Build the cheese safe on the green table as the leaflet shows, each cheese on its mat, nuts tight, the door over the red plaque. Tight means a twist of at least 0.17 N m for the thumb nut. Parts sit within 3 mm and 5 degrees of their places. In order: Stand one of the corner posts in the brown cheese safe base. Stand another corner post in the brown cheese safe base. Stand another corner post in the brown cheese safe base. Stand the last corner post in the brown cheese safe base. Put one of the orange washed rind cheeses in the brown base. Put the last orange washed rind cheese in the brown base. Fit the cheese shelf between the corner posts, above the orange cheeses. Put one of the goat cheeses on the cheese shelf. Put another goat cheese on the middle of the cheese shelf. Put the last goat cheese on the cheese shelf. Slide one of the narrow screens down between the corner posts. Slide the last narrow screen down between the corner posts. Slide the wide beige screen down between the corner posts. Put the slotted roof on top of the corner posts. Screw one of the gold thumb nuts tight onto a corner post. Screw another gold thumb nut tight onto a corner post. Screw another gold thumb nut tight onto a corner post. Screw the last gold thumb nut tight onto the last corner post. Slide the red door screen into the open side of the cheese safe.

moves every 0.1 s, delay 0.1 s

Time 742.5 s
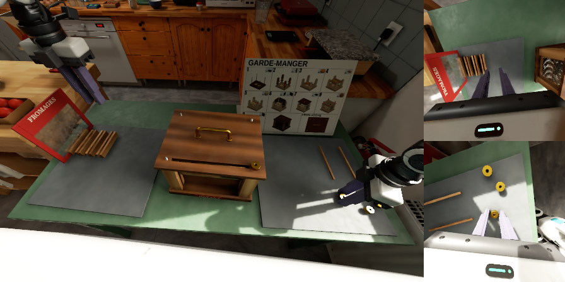C553 R610634291500600500452500412030e637539226 L411581352501600500599499489027e382515281 E506553

R500500500500500500504
hold
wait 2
R500500500500500500493
R500500500500500500493
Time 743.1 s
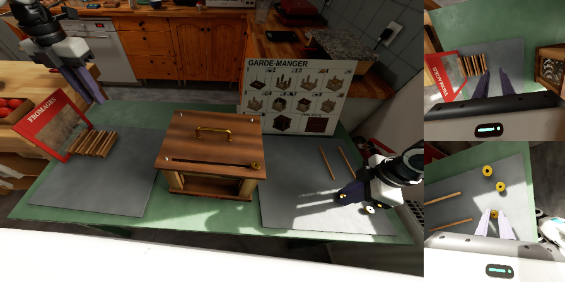C553 R610634291500600500452500412024e637539226 L411581352501600500599499489027e382515281 E506553

hold
R500500500500500500493
R500500500
hold
R500500500500500500504
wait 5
R500498500
R500495500
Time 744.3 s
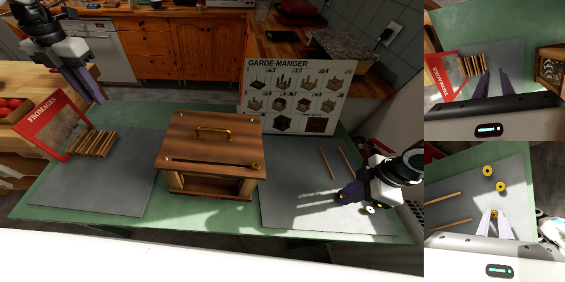C553 R610634291500600500452500412021e637539226 L411581352501600500599499489027e382515281 E506553

R500490500
R499485500
R498481501500498500500
R496478502500495500500
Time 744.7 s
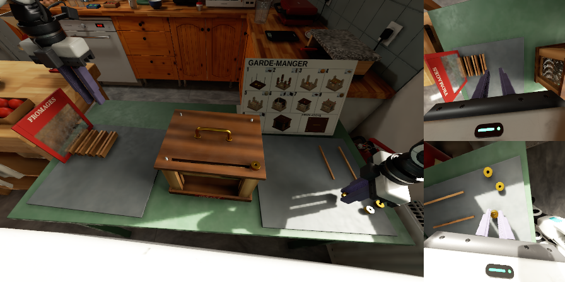C553 R609628292500600500453501412021e637538225 L411581352501600500599499489027e382515281 E506553

R491479505500490500500
R486481508500485500500e499495511
R483484509500483500500
R483486510500483500500
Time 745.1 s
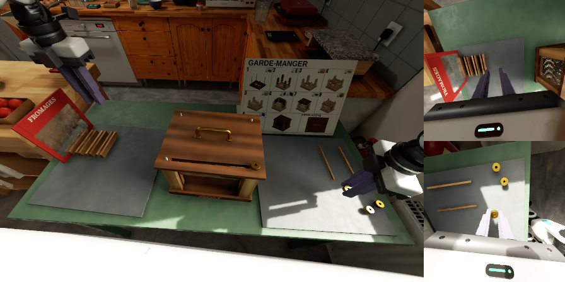C553 R604619295500600501472501404021e637536228 L411581352501600500599499489027e382515281 E506553

R484487509500483500500
R484486510500483500500
R483486511500483500500
R483487510500484500500
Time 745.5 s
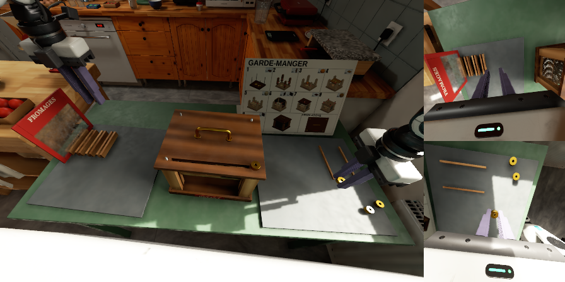C553 R597613299501600501498501400021e636536235 L411581352501600500599499489027e382515281 E506553

R483486510500484500500
R482485509500483500500
R482485509500483500500
R483485509500483500500
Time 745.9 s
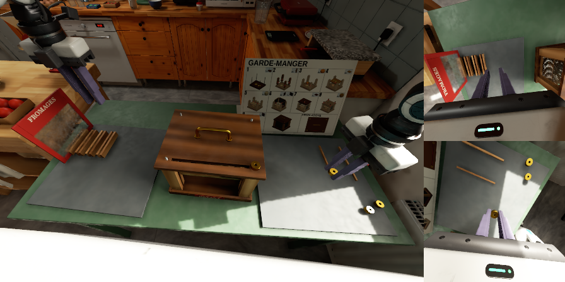C553 R589607303501600501523501403021e634535242 L411581352501600500599499489027e382515281 E506553

R484486508500483500500
R484486509500483500500
R484486509500483500500
R483486509500484500500
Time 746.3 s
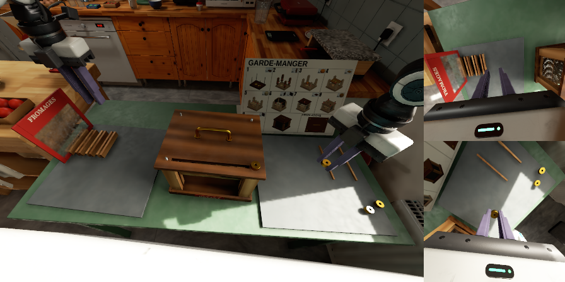C553 R582601307501600501548501412021e631533250 L411581352501600500599499489027e382515281 E506553

R484487510500484500500
R484486511500483500500e492492517
R484485510500483500500e492491516
R484485510501483500500e491492515
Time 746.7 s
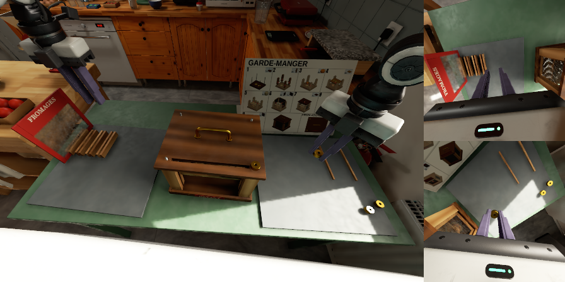C553 R575595311501600501569500427021e628530258 L411581352501600500599499489027e382515281 E506553

R483486510501483501500
R483486509500483500500
R483486509500483500500
R483486510500483500500
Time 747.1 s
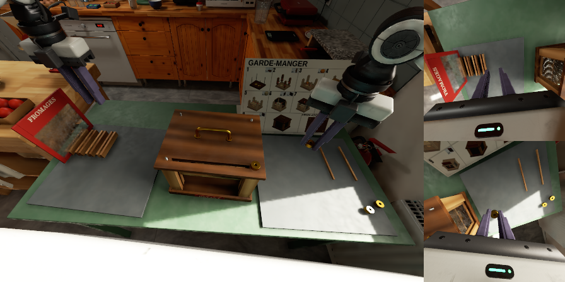C553 R567588315500600501585501448021e623528265 L411581352501600500599499489027e382515281 E506553

R483487510500484500500
R484488510500484500500
R483489510501483500500
R482489510501483500500
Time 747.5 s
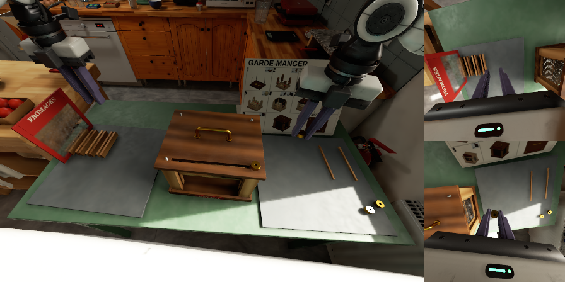C553 R560583320500600501596501472021e617526272 L411581352501600500599499489027e382515281 E506553

R482491510500483500500
R482494511500483500500
R482497512501483500500e484495514
R482498512501483500500e483495513
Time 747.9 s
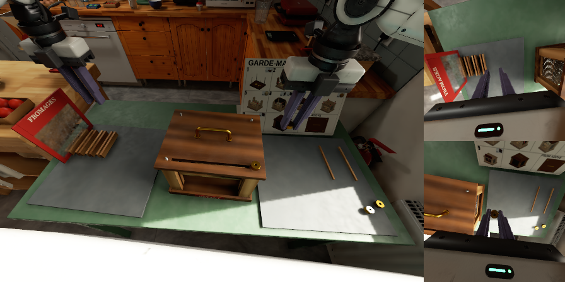C553 R552580325500600501600500498021e610524278 L411581352501600500599499489027e382515281 E506553

R481499512500484500500
R480500513500484500500
R480500514501483500500
R480500513501483500500
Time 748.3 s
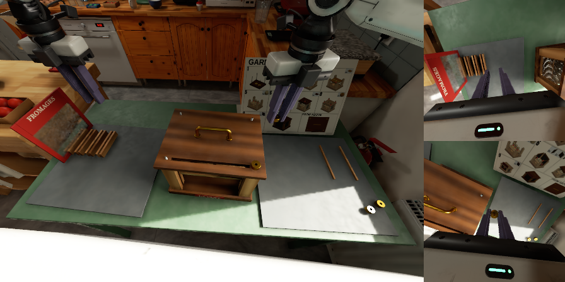C553 R544579330500600501597500523021e602523284 L411580352501600500599499489027e382515281 E506553

R480500513500483500500
R481501512500484500500
R483501511501486501500
R486502509501488501500
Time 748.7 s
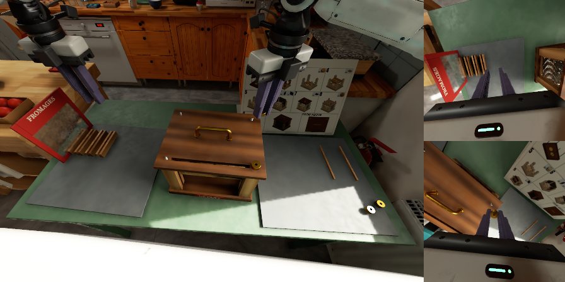C553 R536579336499600501589500546021e594523289 L411580352501600500599499489027e382515281 E506553

R491507506500493500500
R496511503500497500500
R499510501e501501500
R501506500
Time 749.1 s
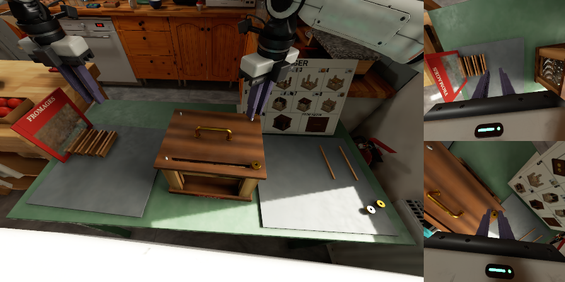C553 R533583338499600501585500552021e591525290 L411580352501600500599499489027e382515281 E506553

R500502500
hold
hold
hold
hold
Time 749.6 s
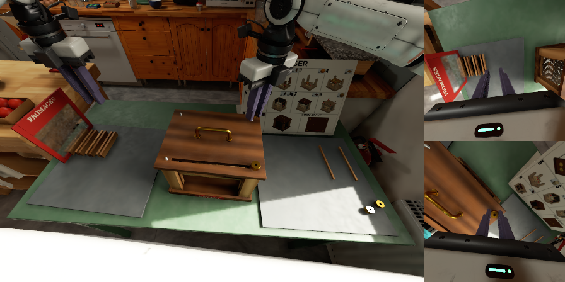C553 R533584338499600501585500552021e591525290 L411580352501600500599499489027e382515281 E506553

R500500500
R500501500500500499500
R500503500
R500503500
R500503499
R500503499
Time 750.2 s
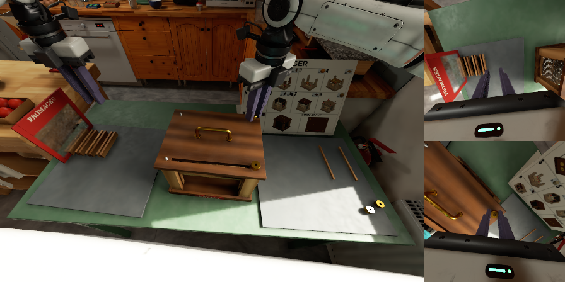C553 R533585338500600501585500552021e591526291 L411580352501600500599499489027e382515281 E506553

R501503500
R500502500
R501502500
hold
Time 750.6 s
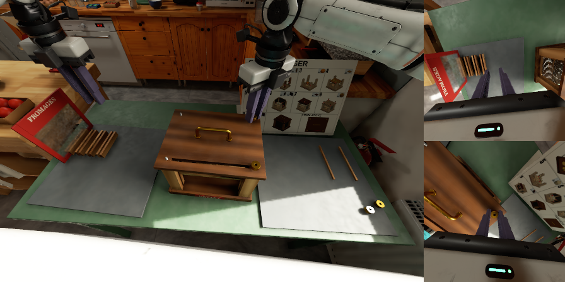C553 R533586337499600501585500552021e591526291 L411580352501600500599499489027e382515281 E506553

R501501500
hold
hold
R501501500500507500500
R501501500500517500500
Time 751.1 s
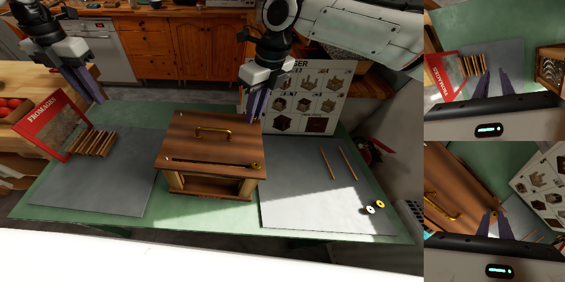C553 R533586337499600501587500549021e591526291 L411580352501600500599499489027e382515281 E506553

R501501500500533499500
R501501500500546500500
R501501500500551500500e500496500
R501501500500552500500e499495500
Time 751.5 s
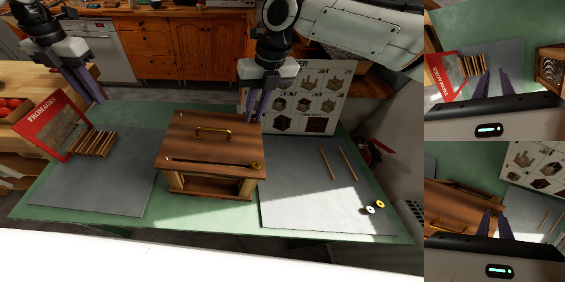C553 R533587337500600501599500489021e591526291 L411580352501600500599499489027e382515281 E506553

R501501500500552500500e500497500
R501501500500552500500e500497500
R501501500500552500500e500497500
R502501500500552500500e500498500
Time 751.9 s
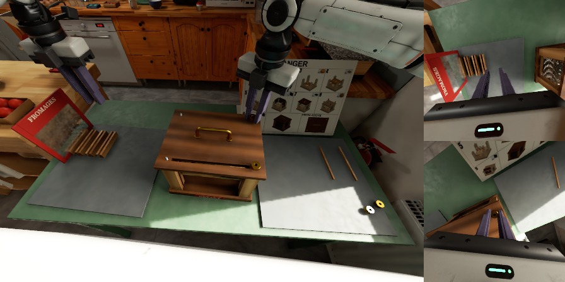C553 R532587337501600501562500422021e591525291 L411581352501600500599499489027e382515281 E506553

R502501500500552500500e500498500
R502501500500552500500e500497500
R502501500500553500500e500497500
R502500500500553500500e501497499
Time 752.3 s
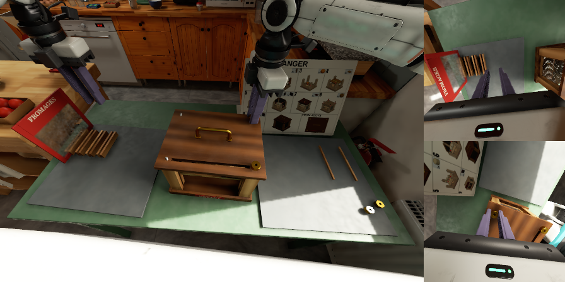C553 R532587338501600500488500401021e591523290 L411581352501600500599499489027e382515281 E506553

R502501500500552500500e501497499
R502501500500552500500e501497499
R502501500500552500500e500497499
R502501500500552500500e500497499
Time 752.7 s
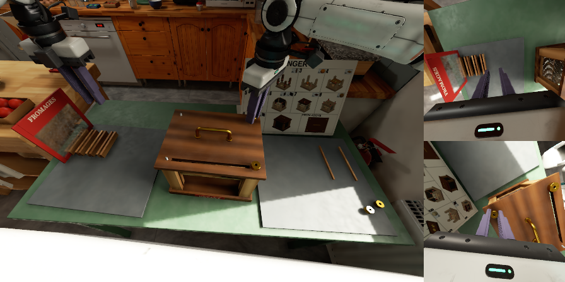C553 R532586338501600500421500439021e591522290 L411580352501600500599499489027e382515281 E506553

R502501500500552500500e500497500
R502501500500552500500e500497500
R502501500500552500500e500496500
R502501500500553500500e500496499
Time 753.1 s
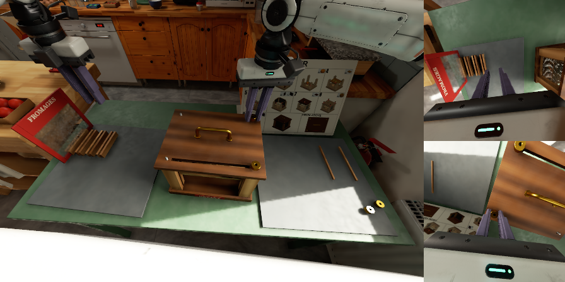C553 R533587338500600499401500513021e591520290 L411580352501600500599499489027e382515281 E506553

R502501500500553500500e500496499
R502501499500552500500e500496499
R501501499500552500500e500496499
R501501499500552500500e500496499
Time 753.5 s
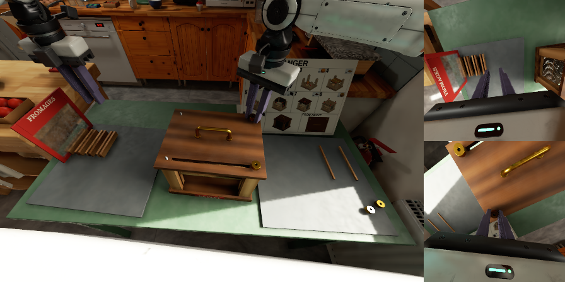C553 R533586338499600500440500580021e591518290 L411580352501600500599499489027e382515281 E506553

R501501499500552500500e500495499
R501501499500550500500e500495499
R501501500500536500500
R501501500500521500500
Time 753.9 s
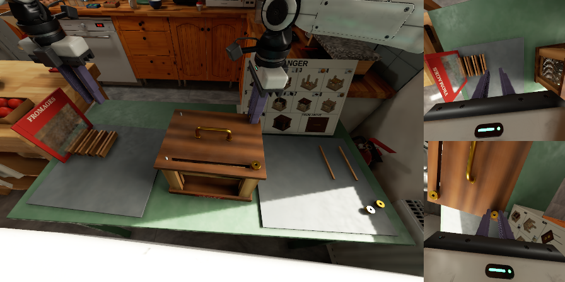C553 R533586338499600500504500600021e590517289 L411580352501600500599499489027e382515281 E506553

R501501500500512500500
R501501500500508500500
hold
hold
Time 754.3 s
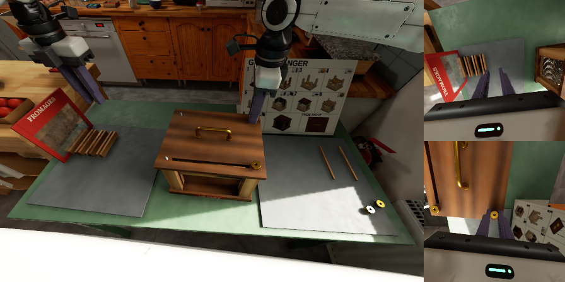C553 R533586338499600500518500598021e590516289 L411580352501600500599499489027e382515281 E506553

R501501500500500500515
R501501500500500500514
hold
hold
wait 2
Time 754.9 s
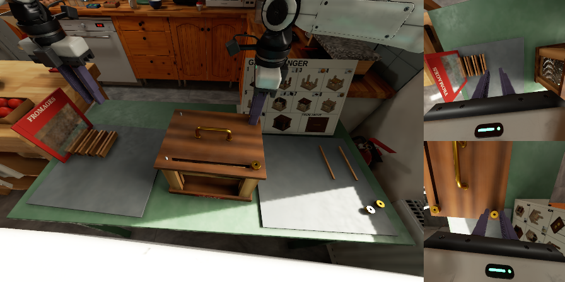C553 R534587338499600500518500598035e590516289 L411580352501600500599499489027e382515281 E506553

R500499500500496500500
R500499500500479500500
R500500500500460500500
R500500500500451500500e501503501
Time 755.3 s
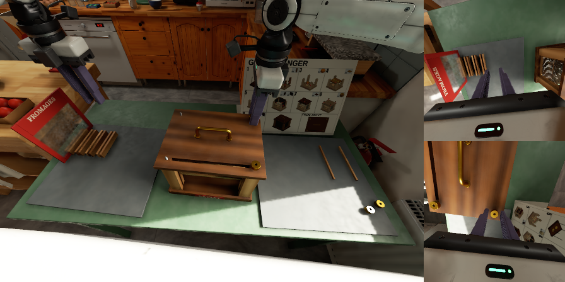C553 R534587338499600500496500600035e591518289 L411580352501600500599499489027e382515281 E506553

R500500500500449500500e500501500
R499500500500449500500e500503501
R500500500500449500500e500504501
R500500500500449500500e500504501
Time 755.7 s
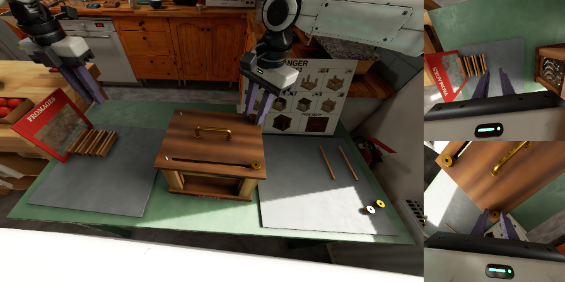C553 R533587338499600499427500569035e591519290 L411580352501600500599499489027e382515281 E506553

R500501500500450500500e500505501
R500500500500450500500e500504501
R500500500500449499500e500503501
R500500500500449499500e500503501
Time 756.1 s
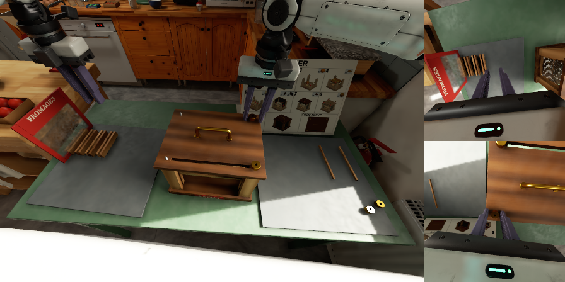C553 R533587338500600499400500499035e591521290 L411580352501600500599499489027e382515281 E506553

R499500500500449500500e500504501
R500500500500449500500e501504500
R500500500500450500500e501503500
R500500500500450500500e500503501
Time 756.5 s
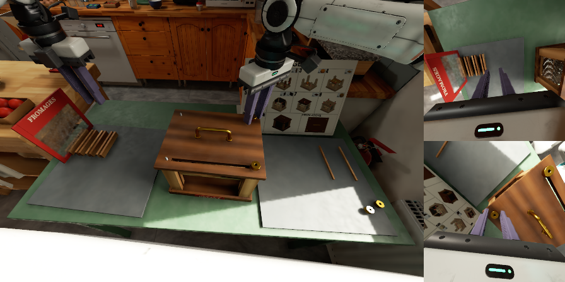C553 R533587338501600500429500429035e591522290 L411580352501600500599499489027e382515281 E506553

R500500500500449500500e500503501
R500501500500449499500e499503501
R500500501500450499500e499502501
R500500500500450500500e500502500
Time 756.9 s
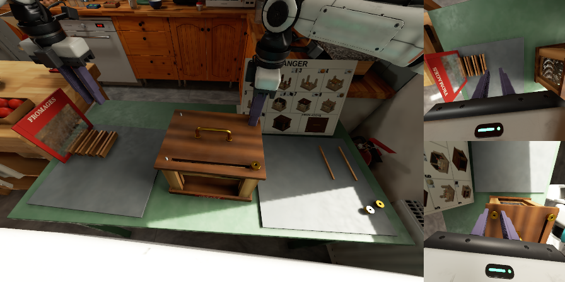C553 R533587338501600500499500400035e591524291 L411581352501600500599499489027e382515281 E506553

R500500500500449500500e501502500
R500499500500449500500e501502500
R500499500500449500500e500502501
R500501500500449500500e501503500
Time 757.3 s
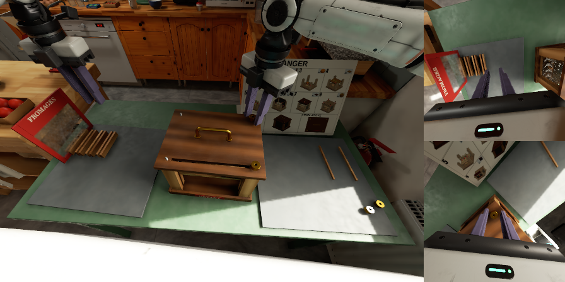C553 R533587337501600501569500427035e591525291 L411580352501600500599499489027e382515281 E506553

R500501500500450500500e501503500
R500500500500450500500e499502501
R499499500500449500500e499502501
R499500500500449500500e499502501
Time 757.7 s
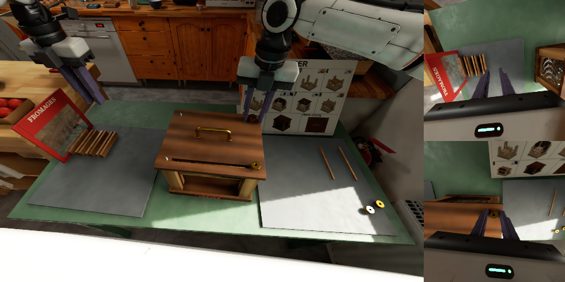C553 R533587337500600501600500496035e591526291 L411581352501600500599499489027e382515281 E506553

R500500500500453500500e500502500
R501500500500471500500e500501500
R501500500500490500500
R500500500
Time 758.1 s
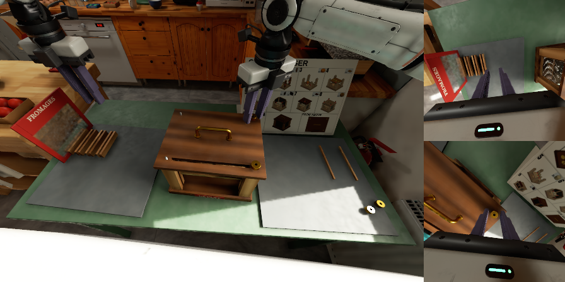C553 R533586337500600501587500549035e591526291 L411580352501600500599499489027e382515281 E506553

hold
R500500500500500500493
hold
hold
R500500500500500500493
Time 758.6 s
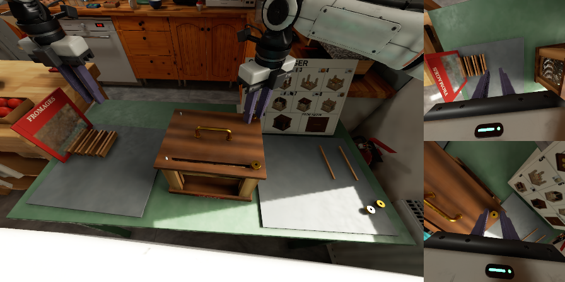C553 R533586337500600501587500549028e591526291 L411580352501600500599499489027e382515281 E506553

hold
R501500500500501500493
hold
hold
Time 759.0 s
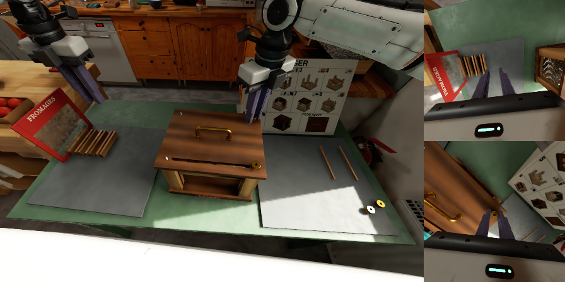C553 R533586337499600501587500549021e591526291 L411580352501600500599499489027e382515281 E506553

R501500500500501500500
R501501500500507500500
R501501500500517500500
R501501500500532500500
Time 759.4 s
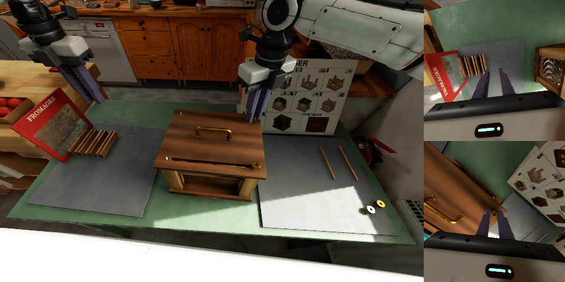C553 R533586337499600501593500538021e591526291 L411580352501600500599499489027e382515281 E506553

R501501500500545500500
R501501501500551500500e500496500
R501501501500552500500e500495500
R501501500500552500500e500497500
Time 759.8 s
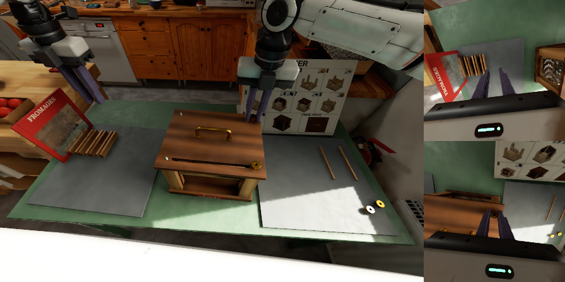C553 R533587337500600501595500467021e591526291 L411580352501600500599499489027e382515281 E506553

R501501500500553500500e500498500
R501501500500553500500e500498500
R501501500500552500500e500498500
R501501500500552500500e501498499
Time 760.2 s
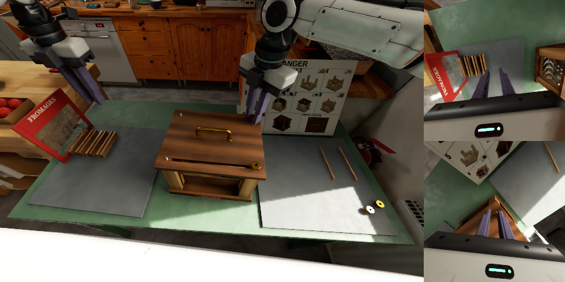C553 R532587338501600501544500410021e591525291 L411581352501600500599499489027e382515281 E506553

R501501500500552500500e501498499
R501501500500552500500e501497499
R501501500500552500500e501497499
R501501500500552500500e501497499
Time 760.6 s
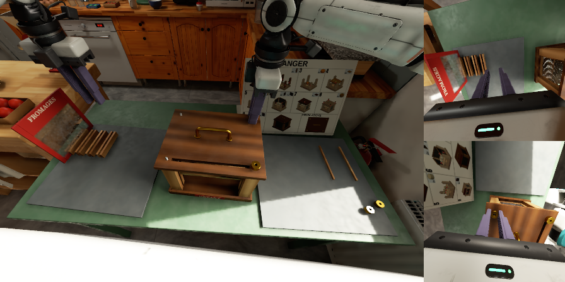C553 R532587338501600500467500405021e591523290 L411580352501600500599499489027e382515281 E506553

R501501499500552500500
R501501499500552500500
R501501499500552500500
R501500499500552500500e500495499
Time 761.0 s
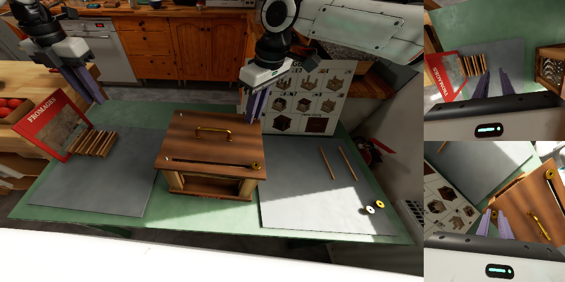C553 R532587338500600499410500456021e591523290 L411581352501600500599499489027e382515281 E506553

R501500499500552500500e500493499
R501500499500552500500e500495499
R501500499500552500500e500496499
R501500499500552500500e500496499
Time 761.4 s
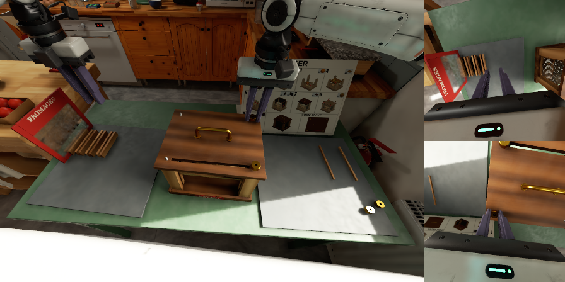C553 R533587338500600499405500532021e591520290 L411580352501600500599499489027e382515281 E506553

R501500499500552500500e500496499
R501500499500552500500e500496500
R501500499500551500500e500495500
R501500499500551500500e499495500
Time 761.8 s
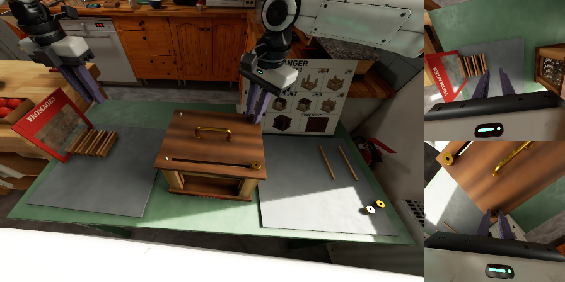C553 R533587338499600500455500589021e591519290 L411580352501600500599499489027e382515281 E506553

R501500499500550500500e499495499
R501500500500537500500
R501500500500522500500
R501500500500513500500
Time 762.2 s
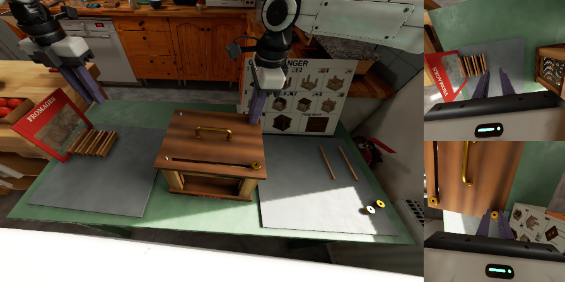C553 R533587338499600500509500600021e590517289 L411580352501600500599499489027e382515281 E506553

R501500500500508500500
hold
hold
R501500500500500500515
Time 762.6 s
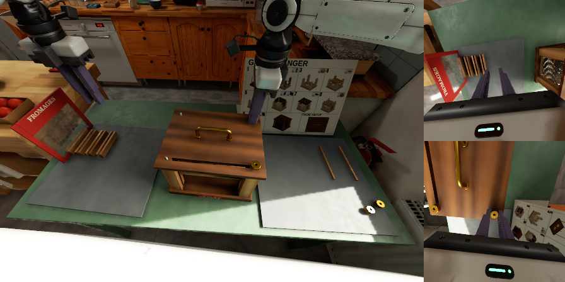C553 R533587338499600500516500599021e590517289 L411580352501600500599499489027e382515281 E506553

R501500500500500500514
hold
hold
R499500500500496500500
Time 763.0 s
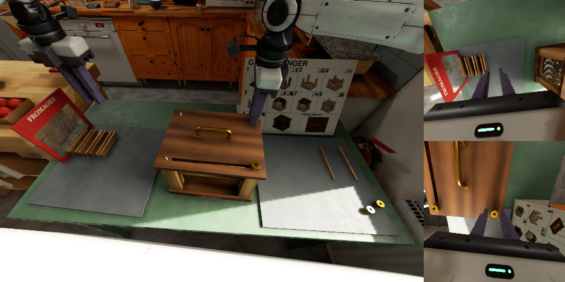C553 R534587338499600500516500599035e590517289 L411580352501600500599499489027e382515281 E506553

R499500500500477500500
R500500500500457500500
R501500500500448500500e501503501
R500500500500446500500e500502501
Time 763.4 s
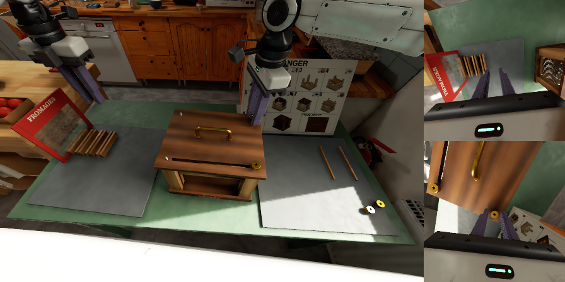C553 R534587338499600500463500593035e591518289 L411580352501600500599499489027e382515281 E506553

R500500500500445500500e500504501
R500501500500445499500e500505501
R500500500500446499500e500504501
R499500499500446500500e500504501
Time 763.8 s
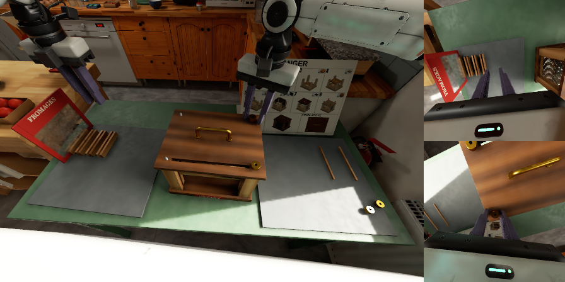C553 R533587338500600499406500535035e591520290 L411581352501600500599499489027e382515281 E506553

R499500500500445500500e500504501
R500500500500445500500e500504501
R500500500500446500500e500503501
R500500500500446500500e500503501
